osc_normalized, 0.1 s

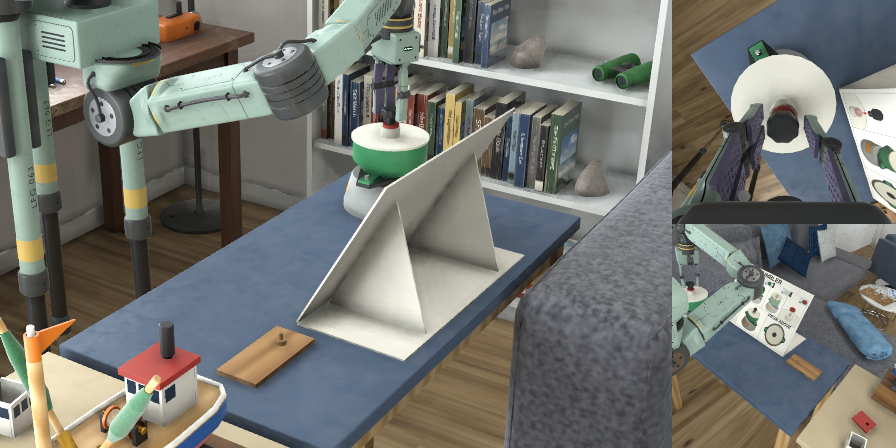R 560 350 198, 0 0 -100, 89 -45 0, 44. Base. Camera 1509 -1378 862, -48 77 -42, 85 53 1

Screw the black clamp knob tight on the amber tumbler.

[0.000, 0.000, 0.000, -0.001, 0.000, 0.005, 0.93, 0.000, 0.000, 0.000]
